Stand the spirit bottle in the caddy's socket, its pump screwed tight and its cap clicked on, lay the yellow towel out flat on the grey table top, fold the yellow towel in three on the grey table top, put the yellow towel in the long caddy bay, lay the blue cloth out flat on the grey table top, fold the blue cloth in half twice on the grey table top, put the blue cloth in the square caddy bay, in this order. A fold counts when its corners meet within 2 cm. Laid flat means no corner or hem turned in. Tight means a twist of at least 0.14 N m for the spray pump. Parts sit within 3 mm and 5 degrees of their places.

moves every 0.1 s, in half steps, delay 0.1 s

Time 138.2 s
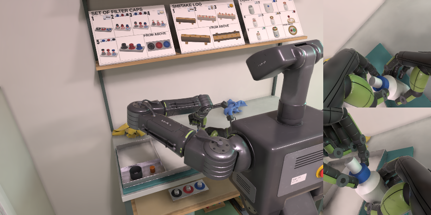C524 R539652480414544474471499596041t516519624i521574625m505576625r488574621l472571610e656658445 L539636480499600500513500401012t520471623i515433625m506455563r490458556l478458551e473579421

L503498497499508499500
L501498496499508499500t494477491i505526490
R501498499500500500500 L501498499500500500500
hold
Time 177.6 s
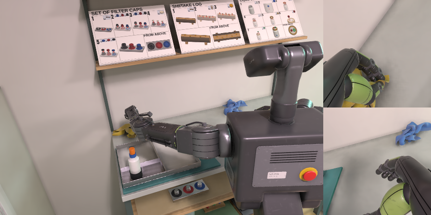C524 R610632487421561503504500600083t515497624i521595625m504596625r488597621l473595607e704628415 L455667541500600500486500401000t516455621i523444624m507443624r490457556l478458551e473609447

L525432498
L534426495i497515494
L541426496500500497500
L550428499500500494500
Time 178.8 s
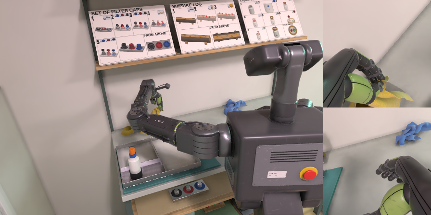C524 R610632487421561503504500600083t515497624i521595625m504596625r488597621l473595607e704628414 L489628543512599501489502401000t517455621i523444625m506444624r490457556l478458551e469596445

Re500500503 L572452491502496482500m498514492e506484506
L574454487500496480500m498515492
L577454484500494480500i494514494
L580456482500494480500
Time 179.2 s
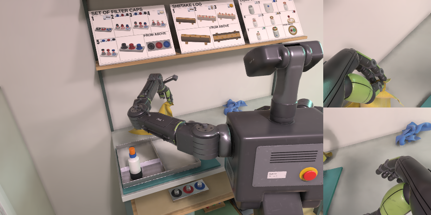C524 R610631486421561503504500600083t515497624i521595625m504596625r488597621l473595607e704628415 L505619542525597502493504400000t517454622i526446624m505444624r490457556l478458551e470593446

L580458479500496480500
L580458476500496480500i496515493
L577456476500494480500
L571458476500494480500e506490506
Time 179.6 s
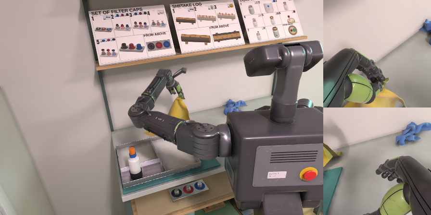C524 R610631487421561503504500600083t515497624i521595625m504596625r488597621l473595607e704628415 L523610537538592504498505400000t517454621i523445625m506444624r490457556l478458551e470592447

L567458474502496479500
L566456470502496476500
L564454466500494475500
L563454464500492475500
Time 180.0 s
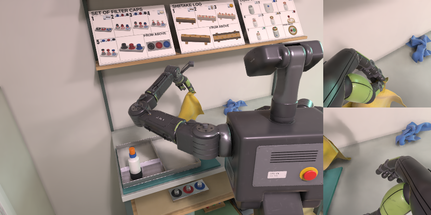C524 R610631486421561503504500600083t515497624i521595625m504596625r488597621l473595607e704628414 L538601532553585506503505400000t517454622i522445625m506444624r490457556l478458551e471590447

L560454464502492473500
L559452460500494472500e497492497
Re499504501 L559450457500494472500
L557450456502494473500
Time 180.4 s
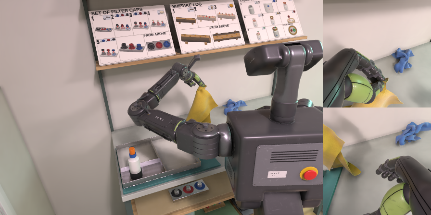C524 R610631486421561503504500600083t515497624i521595625m504596625r488597621l473595607e704628414 L552590524568572510510505401000t517454622i522445625m506444624r490457556l478458551e471590447

L557450453500494475500
L556444451502494473500
L555446450500492472500e506484503
L549452450500494475500
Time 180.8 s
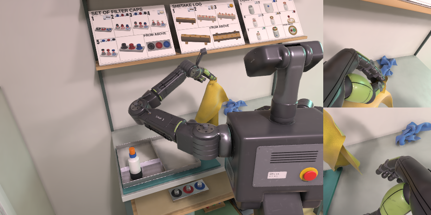C524 R610631486421561503504500600083t515497624i521595625m504596625r488597621l473595607e704628415 L565579515580558515516503401000t517454622i522445625m506444624r490457556l478458551e471588447

L543458453500494477500
L533466460500496480500
L523474469500498486500
L512484483
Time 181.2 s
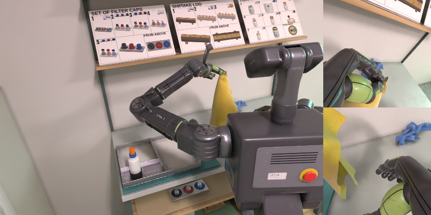C524 R610631486421561503504500600083t515497624i521595625m504596625r488597621l473595607e704629415 L574570506588544518520501402000t517455622i522445625m506445624r490457556l478458551e473586448

L504492493
hold
hold
hold
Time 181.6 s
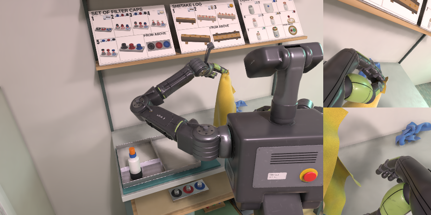C524 R610631487421561503504500600083t515497624i521595625m504596625r488597621l473595607e704629415 L575569505588543518520500402000t517455622i522445625m506445624r490457556l478458551e474585449

L499498499500498500500
hold
hold
hold
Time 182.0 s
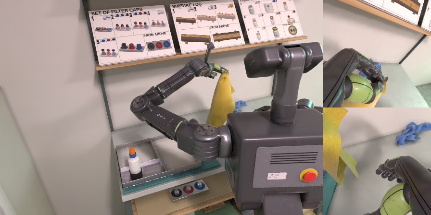C524 R610631486421561503504500600083t515497624i521595625m504596625r488597621l473595607e704629415 L575569505588543519521500402000t517455622i522445625m506445624r490457556l478458551e474585449

hold
hold
hold
hold
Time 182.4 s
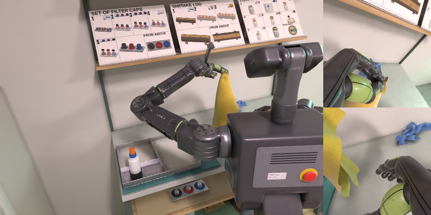C524 R610631486421561503504500600083t515497624i521595625m504596625r488597621l473595607e704629415 L575569505588543519521500402000t517455622i522445625m506445624r490457556l478458551e474585449

hold
hold
hold
hold
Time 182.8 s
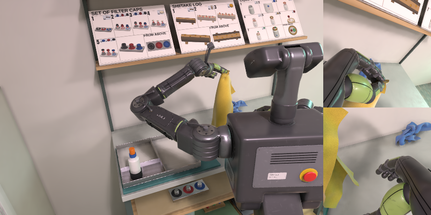C524 R610631486421561503504500600083t515497624i521595625m504596625r488597621l473595607e704629415 L575569505588543519521500402000t517455622i522445625m506445624r490457556l478458551e474585449

hold
hold
hold
hold
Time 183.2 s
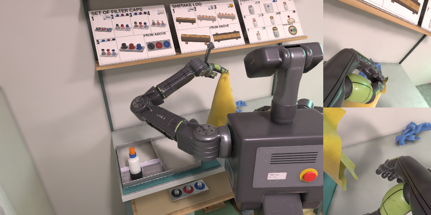C524 R610631486421561503504500600083t515497624i521595625m504596625r488597621l473595607e704629415 L575569505588543519521500402000t517455622i522445625m506445624r490457556l478458551e474585449

hold
hold
hold
hold
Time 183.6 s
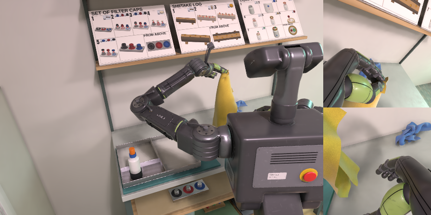C524 R610631486421561503504500600083t515497624i521595625m504596625r488597621l473595607e704629415 L575569505588543519521500402000t517455622i522445625m506445624r490457556l478458551e474585449

Lt503474486
hold
hold
hold
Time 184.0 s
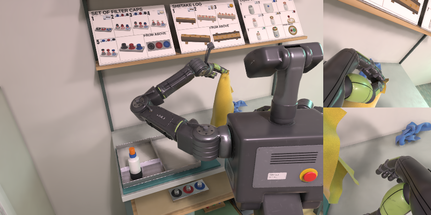C524 R610631486421561503504500600083t515497624i521595625m504596625r488597621l473595607e704629415 L575569505588543519521500402000t517454622i522445625m506445624r490457556l478458551e474585449

hold
hold
hold
hold
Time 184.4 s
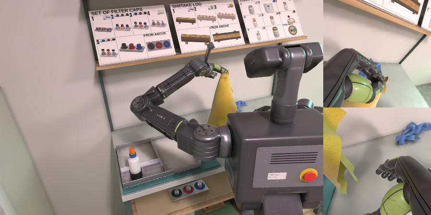C524 R610631486421561503504500600083t515497624i521595625m504596625r488597621l473595607e704629415 L575569505588543519521500402000t517454622i522445625m506445624r490457556l478458551e474585449

hold
hold
hold
hold
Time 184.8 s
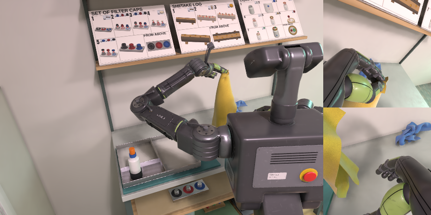C524 R610631486421561503504500600083t515497624i521595625m504596625r488597621l473595607e704629415 L575569505588543519521500402000t517454622i522445625m506445624r490457556l478458551e474585449

hold
hold
hold
hold
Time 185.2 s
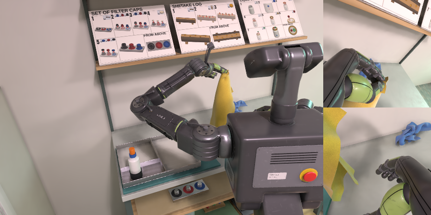C524 R610631486421561503504500600083t515497624i521595625m504596625r488597621l473595607e704629415 L575569505588543519521500402000t517454622i522445625m506445624r490457556l478458551e474585449

hold
hold
hold
hold
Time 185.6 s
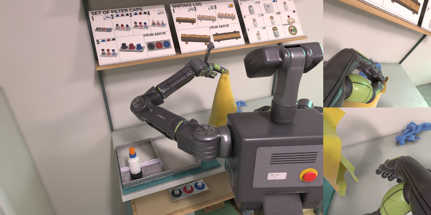C524 R610631486421561503504500600083t515497624i521595625m504596625r488597621l473595607e704629415 L575569505588543519521500402000t517454622i522445625m506445624r490457556l478458551e474585449

hold
hold
hold
hold
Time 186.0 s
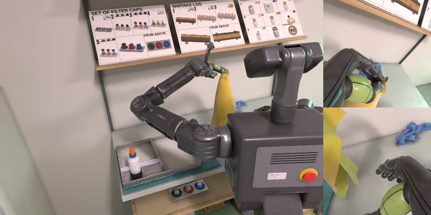C524 R610631486421561503504500600083t515497624i521595625m504596625r488597621l473595607e704629415 L575569505588543519521500402000t517454622i522445625m506445624r490457556l478458551e474585449

hold
hold
hold
hold
